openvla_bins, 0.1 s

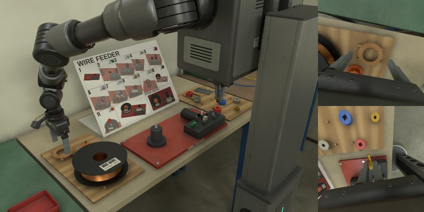R 286 -41 1408, 1 89 46, 78 28 -57, 13. L -392 154 1182, 1 89 46, -66 -34 67, 102. Base. Camera 731, -1 -89 -46

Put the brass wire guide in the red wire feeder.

124 133 119 128 133 131 0 128 128 128 128 128 128 236 128 128 128
